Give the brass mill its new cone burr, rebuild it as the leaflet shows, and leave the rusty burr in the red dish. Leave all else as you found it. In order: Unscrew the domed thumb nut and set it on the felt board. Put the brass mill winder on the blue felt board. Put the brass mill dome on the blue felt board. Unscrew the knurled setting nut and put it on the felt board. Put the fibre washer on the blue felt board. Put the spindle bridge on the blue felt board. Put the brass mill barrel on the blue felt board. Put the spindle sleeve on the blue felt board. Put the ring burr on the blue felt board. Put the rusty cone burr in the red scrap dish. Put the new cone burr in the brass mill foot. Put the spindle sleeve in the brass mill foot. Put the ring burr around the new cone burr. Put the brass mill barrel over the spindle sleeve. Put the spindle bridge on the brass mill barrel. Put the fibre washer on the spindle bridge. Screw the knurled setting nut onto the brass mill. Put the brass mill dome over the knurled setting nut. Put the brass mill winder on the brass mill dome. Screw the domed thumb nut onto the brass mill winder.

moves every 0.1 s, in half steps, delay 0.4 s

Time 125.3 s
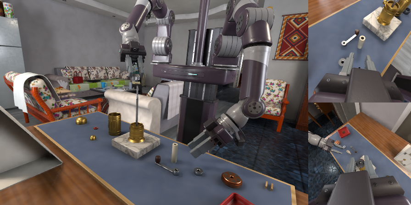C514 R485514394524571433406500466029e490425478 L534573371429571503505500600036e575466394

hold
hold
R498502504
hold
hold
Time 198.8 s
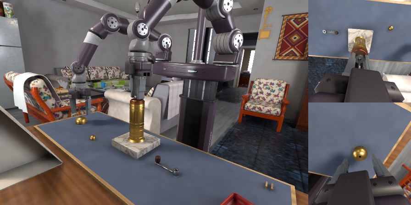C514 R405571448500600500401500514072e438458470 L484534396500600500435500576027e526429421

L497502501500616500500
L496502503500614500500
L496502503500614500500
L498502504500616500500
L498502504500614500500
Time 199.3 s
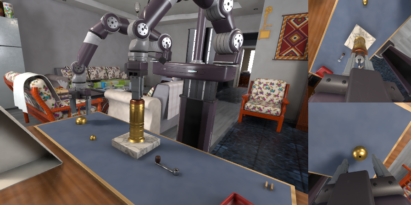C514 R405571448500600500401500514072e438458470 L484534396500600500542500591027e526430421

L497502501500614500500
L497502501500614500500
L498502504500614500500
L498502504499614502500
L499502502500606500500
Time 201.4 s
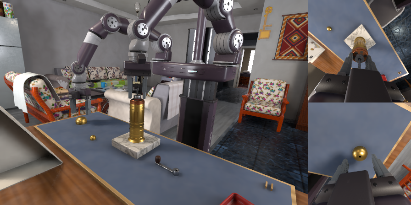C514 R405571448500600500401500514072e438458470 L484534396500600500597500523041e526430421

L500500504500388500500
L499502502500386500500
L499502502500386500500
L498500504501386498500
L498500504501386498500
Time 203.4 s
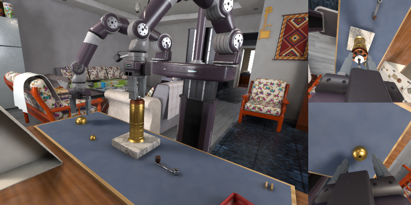C514 R405571448500600500401500514072e438458470 L484534395500600500462500407041e526430421

hold
L499500502498500499481
hold
hold
L499502502
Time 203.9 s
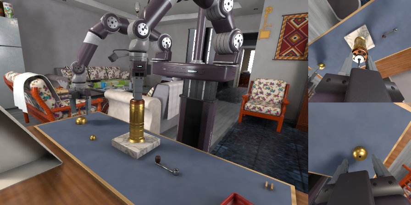C514 R405571448500600500401500514072e438458470 L484534395499600500523501403041e526430421

L499502502500508500500
L499502502500544500494
L499502502500582500500
L499502502500604500500
L499502502500608500500
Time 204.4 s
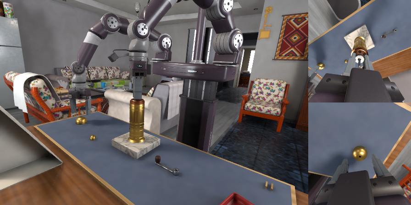C514 R405571448500600500401500514072e438458470 L484534396500600500523500403025e526430421

L499502502500608500500
L499502502500608500500
L497502501500608500500
L497502501500608500500
L497502501500608500500
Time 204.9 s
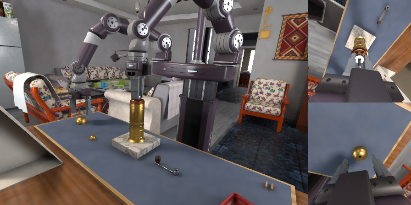C514 R405571448500600500401500514072e438458470 L484534396500600500456500410025e526430421

L497502501500610500500
L497502501500610500500
L497502501500608500500
L497502501500608500500
L497502501500608500500
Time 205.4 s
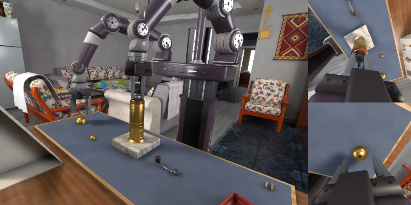C514 R405571448500600500401500514072e438458470 L484534396500600500400500496025e526430421

L496502503500610500500
L496502503500612500500
L498502504500612500500
L500502504499612502490
L501502503499612502490
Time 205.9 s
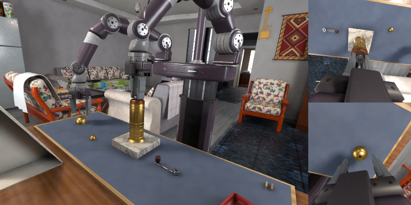C514 R405571448500600500401500514072e438458470 L484534396500600500431500573025e526430421

R499504502 L499502502500610500500
R497518501 L499502502498610499494
R494534499 L496502503498604499500
R494550499 L496502503500568500490
R496556498 L499502502500528500490
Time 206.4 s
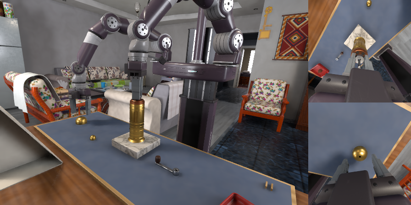C514 R405571448500600500401500514072e438458470 L484534396500600500523500597026e526430421

R500546500
R499530502 L499502502500500500504
R497514501
hold
hold
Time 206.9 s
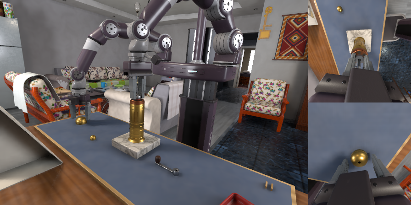C514 R405581448500600500401500514072e437468469 L484535396500600500579500561026e526430421

hold
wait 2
L499502502498528499500
L499502502498552499500
L499500502500542500500
hold
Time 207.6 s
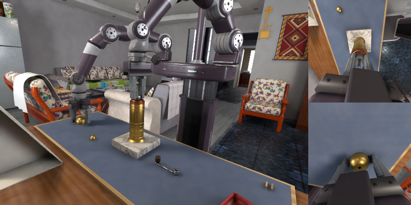C514 R405583447500600500401500514072e437470469 L484535396500600500580500561026e526430421

hold
hold
hold
R499502502500500500480 L499500502499504502516
hold
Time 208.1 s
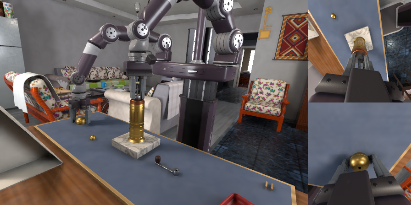C514 R405583447500600500401500514072e437470469 L484535396500600500592500540026e526430421

L498502504500502500500
L498502504
R498492504 L498490504
R496474503500500500495 L500472504
R502446501 L500446504
R513416493 L501420503
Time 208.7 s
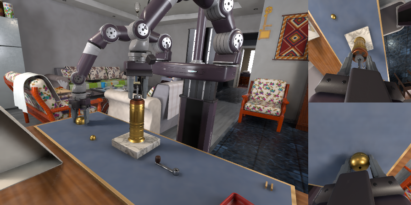C514 R405583447500600500401500514055e437470469 L484535396500600500592500539042e526430421

R533408481 L505424498500496500493
R557418465 L510450489500490500500
R572432454 L520482474501480498500
R575436452 L534506457501470498500
R578438451 L546526447498464499500
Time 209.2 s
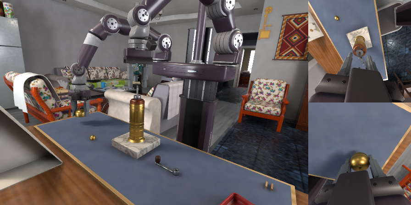C514 R406570446499600499401499514055e439459469 L484522396499600500592501539039e530424423

R581438450 L551542446498466499500
R583438449 L544542455498470499500
R580440452 L529532470498474499500
R579442453 L517524480498472499500
R580442452 L516524483500468500500
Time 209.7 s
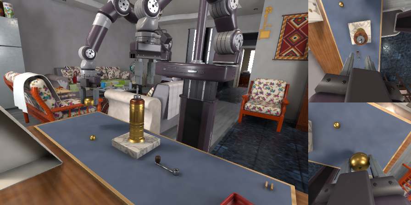C514 R427550432499600500401499514055e455436461 L494522384500600500579500561035e536422418

R581440450 L519530481500464500500
R582438451 L523534478498462499500
R582440451 L524538476498460499500
R582444451 L521538477497460501500
R584444447 L521542477500460500500
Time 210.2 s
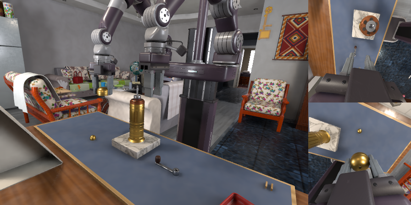C514 R446536421499600500401499514055e468426458 L500528378500600501562500578035e537424413

R583448445 L523544474500462500500
R584458443 L524548472500462500500
R583472445 L524548472497462501500
R570492458 L524548472498462499500
R544514476 L526550473498462499500
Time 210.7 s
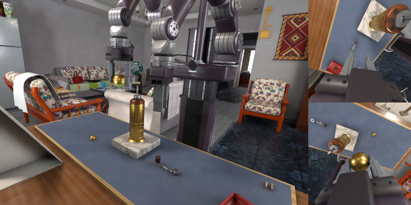C514 R469519405499600500401499514055e486417456 L507540370500600501528499596035e537432406

R523524492 L526552476498460499500
L527552474497460501500
L525550475499462502500
L522546480500464500500
L517540484498470499500
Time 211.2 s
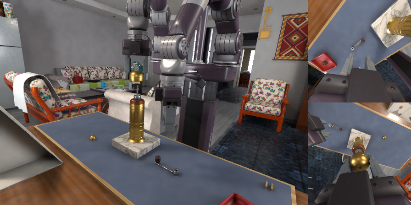C514 R484518396500600500401499514055e493418452 L513551363500600501496499600035e538439399

L512538486498480499500
L507542490498488499500
L505546496
L503538499
L502520501499500502500
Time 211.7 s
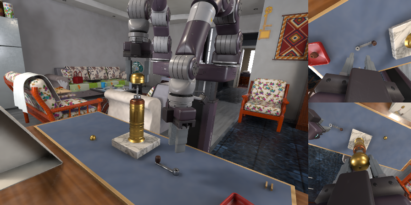C514 R484519395500600500401500514055e493419451 L519564356500600500465500594035e540450392

hold
hold
hold
hold
hold
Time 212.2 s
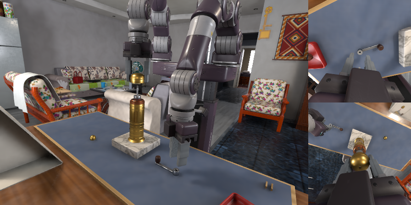C514 R484519395500600500401500514055e493419451 L520572355500600500462500593035e540457390

hold
R501504503 L498506504
R501506503 L497512505
R499508502 L495516504
R498508504 L496516503
R497508505 L498518504
R499512506 L500520504
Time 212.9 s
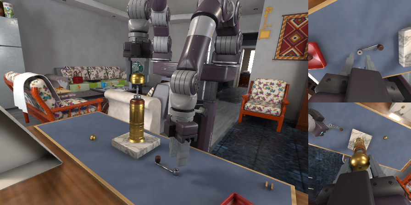C514 R484519395500600500401500514055e493419451 L520572355500600500462500593035e540457390

R499532506 L500522504
R498552504 L501522503
R498552504 L499520502
R499540502 L498518504
R501534503 L498512504
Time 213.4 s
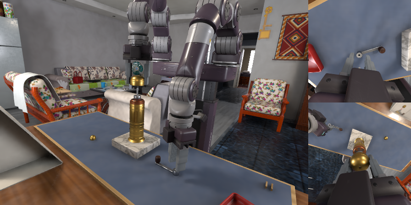C514 R484523395500600500401500514055e493421450 L519577356500600500462500593035e539462389

R500536504 L500508504
R500528504 L501508503
R500518504 L499508502
R499510506
hold
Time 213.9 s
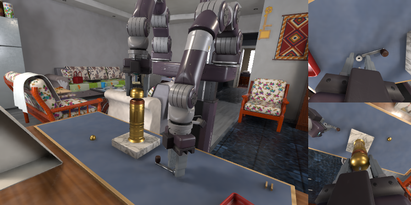C514 R484534395500600500401500514055e492427445 L519581356500600500462500593035e538465389

hold
hold
R499504506500500500517 L499500502500500500479
hold
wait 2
R499492502 L500494504
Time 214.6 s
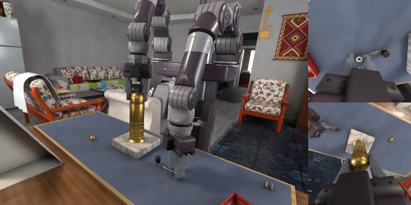C514 R484536395500600500401500514055e492429444 L519582355500600500462500593035e539466389

R498474504 L498478504498500499493
R498448504 L498456504
R498420504 L496432507
R494412503500498500467 L493414512
R483432507501494498500 L486406518
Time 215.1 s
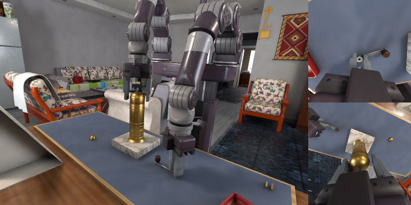C514 R484534395500600500401500514072e492427445 L519581355500600500462500593019e539464389

R461460509501484498500 L482404522503500499500
R432490514502474501500 L477406526
R415514516502468501500 L475406530
R414534518500466500500 L474406532
R425546517500468500500 L473406533
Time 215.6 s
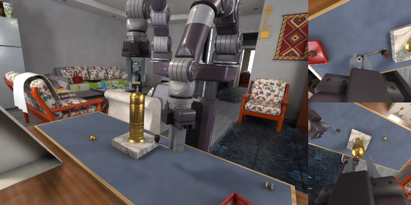C514 R482517396500600500401500511039e493419452 L517561358500600499462501593019e539450393

R445544514499472502500 L473408538
R461540513499472502500 L468414544
R462544512499466502500 L459420548
R459550510500462500500 L450426553
R457558509500462500500 L444436559
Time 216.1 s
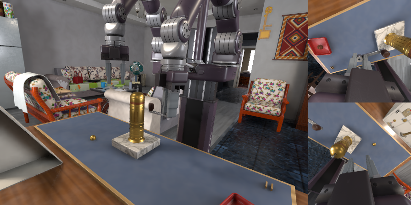C514 R461524399501600500402501481039e481424451 L510535366500600499463501593019e541428405

R459566510499462502500 L442450567
R458576512499462502500 L439464572
R457582513499460502500 L440482575
R453584512497460501500 L441500573
R456584511497462501500 L449514563
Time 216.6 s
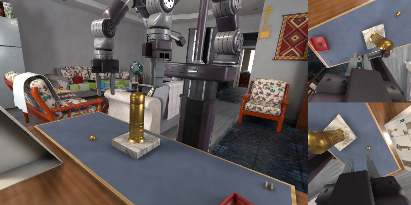C514 R452535401501600501412501453039e475431448 L500518377500600499462501593019e540420415

R462574507499466502500 L464524542
R469564507499472502500 L480524521
R479554505499480502500 L493514510
R488550505499488502500
R493550505
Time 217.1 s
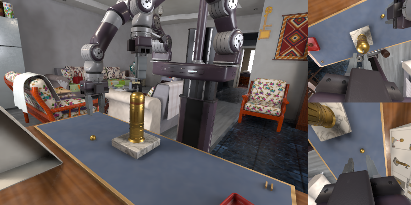C514 R440558403500600501435501424039e464451445 L485517395501600500462500593019e533420424

R495544504
R496526503
hold
hold
hold
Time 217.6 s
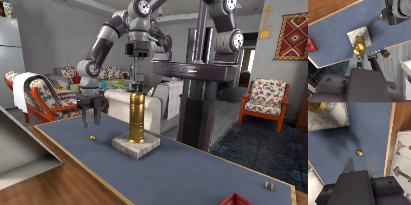C514 R437571404500600501444501417039e461462443 L485518396500600500462500593019e532421424

hold
R501510503 L497504501
R503518504498500499500 L496506500
R502526505 L495506502
R500528504 L496506503
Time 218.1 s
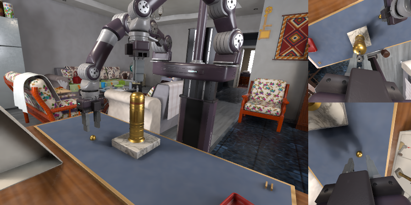C514 R437572404500600500444500417039e461463443 L485518396500600500462500593019e532421424

R501530503 L498516504
R501532503 L499524502
R501528503 L499532502
R498524504 L499532502
R499518502 L499526502
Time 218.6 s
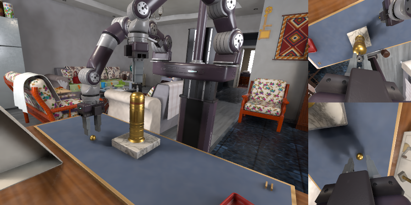C514 R437577404500600500443500418039e461467443 L484519395500600500462500593019e531422424

R499514502 L497518501
R499508502
hold
hold
hold
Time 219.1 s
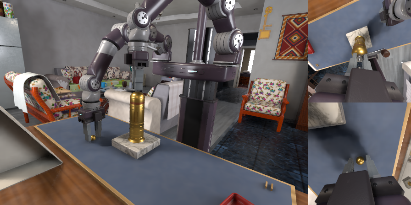C514 R437583404500600500444500417039e461473443 L484526395500600500462500593019e529425423

R499502502500500500480 L497504501500500500516
hold
hold
L498502504
R499490502 L500492504
R499472502500500500493 L502474505
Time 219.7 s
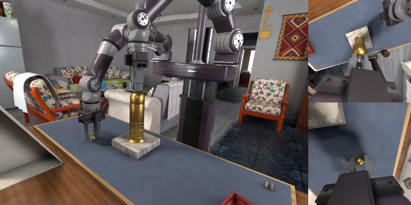C514 R437583404500600500444500417024e461474443 L484527395500600501462499593035e529426422

R501444503500500500504 L506458501498500499540
R504418502 L514450496498500499540
R504416502500496500500 L533462481500500500540
R504440502501490498500 L558488463500500500520
R506452501501480498500 L579508449
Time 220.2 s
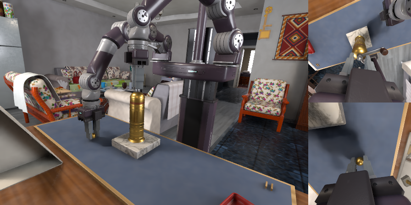C514 R437580404500600500443500418024e461471443 L484524395500600500462500593035e530424423

R509446500501470498500 L584514443
R513432500500462500500 L587514442
R518426500500460500500 L592516442
R518424500501460498500 L594518441
R516428499501460498500 L592520442
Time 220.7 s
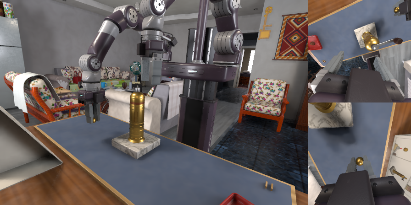C514 R439562404500600500452500412024e463455444 L498519386500600500463500593094e538418421

R514432499501460498500 L591520444
R516434499500460500500 L589520443
R518438500500462500500 L577516452
R521440502501462498500 L559512465
R521446502501460498500 L534508482
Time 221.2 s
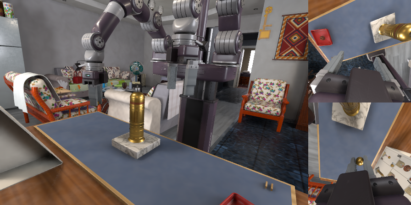C514 R443543403500600500486500401024e467440448 L522523371500600501463499593094e549417413

R520452501500460500500
R518458500500464500500 L502502501
R517464498501472498500
R527464496501474498500
R541458495500470500500
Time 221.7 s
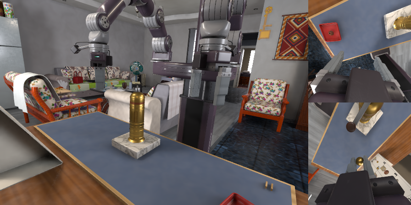C514 R448527402500600500521500402024e473429452 L537526361500600500463499593094e557418406

R557462494500464500500
R567478492500462500500
R566492490501464498500 L498500504
R559498491501466498500
R554502492499468497500
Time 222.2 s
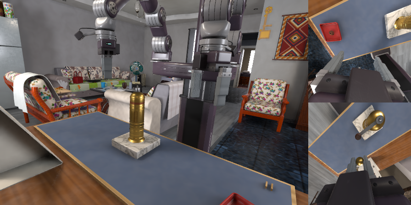C514 R456516401499600500548500412024e478422454 L537526361500600500463500593094e557418406

R556502493498470499500
R558502492500472500500
R558502492500472500500
R548508496499476497500
R530516498499486497500
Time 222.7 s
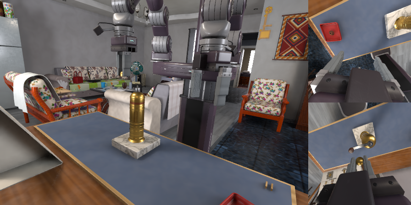C514 R474514397500600500575500433024e489418454 L537526361500600500463500593094e557418406

R512518502
R503512504
hold
hold
hold
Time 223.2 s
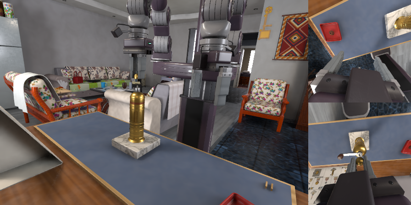C514 R484517396500600500585500447024e493419452 L537526361500600500462500593094e557418406

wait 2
R498504504
R498506504
R500506504
R500508504
R498516504
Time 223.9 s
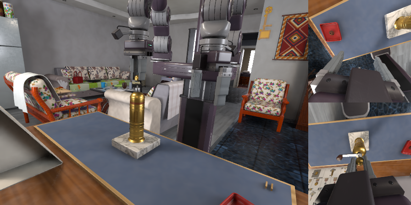C514 R484517396500600500584500446024e493419452 L537526361500600500462500593094e557418406

R498522504
R498522504
R498520504
R498516504
R498510504
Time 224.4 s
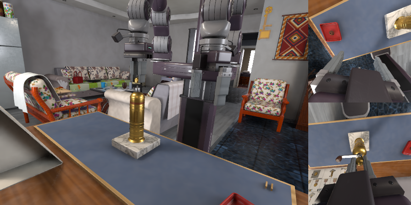C514 R484520396500600500584500446024e493420451 L537526361500600500462500593094e557418406

R498506504
hold
hold
R498506504500544500500
R498506504500590500500
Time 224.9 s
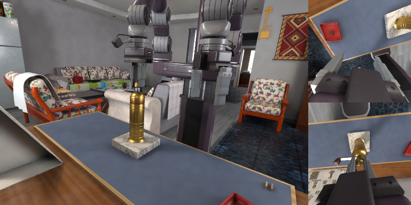C514 R484523396500600500584500446024e493422450 L537526361500600500462500593094e557418406

R498506504500612500500
R498508504500612500500
R498508504500614500500
R498508504500614500500
R498508504500614500500
R498508504500614500500
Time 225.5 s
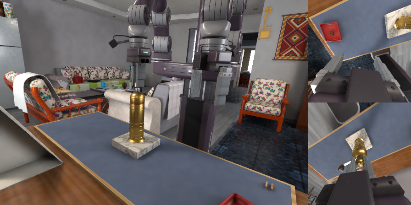C514 R485523396500600500539500408024e493422450 L537526361500600500462500593094e557418406

R497508505500614500500
R497508505500614500500
R499508506500612500500
R499508506501614498500
R499508506501614498500
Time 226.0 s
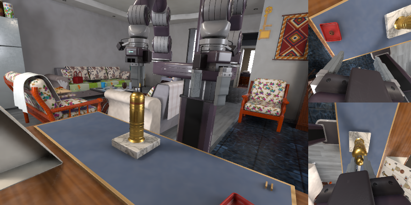C514 R484523395500600500451500413024e493422450 L537526361500600500462500593094e557418406

R501508507501614498500
R501508507500614500500
R501508507501614498500
R501508507501614498500
R501506507501614498500
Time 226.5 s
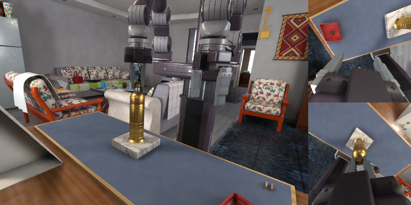C514 R484523395500600499400500505024e493422450 L537526361500600500463500593094e557418406

R501506507501612498500
R502508505501614498500
R502508505500614500500
R502508505500614500500
R503508504498614499500
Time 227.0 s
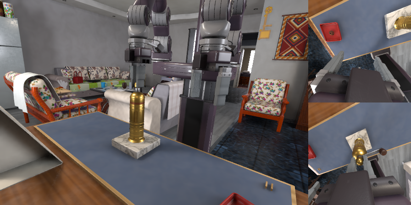C514 R484523395499600500443500582024e493422450 L537526361500600500462500593094e557418406

R503508504498614499500
R503506504498614499500
R503506504501614498500
R503506504501614498500
R501506503500608500500
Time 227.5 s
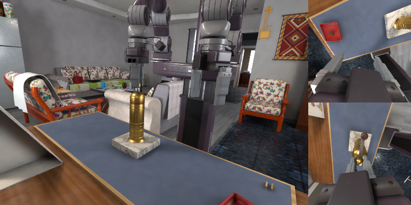C514 R484523396499600500549500587024e493422450 L537526361500600500462500593094e557418406

R501506503498568499500
R501506503498526499500
hold
hold
R501506503500498500515
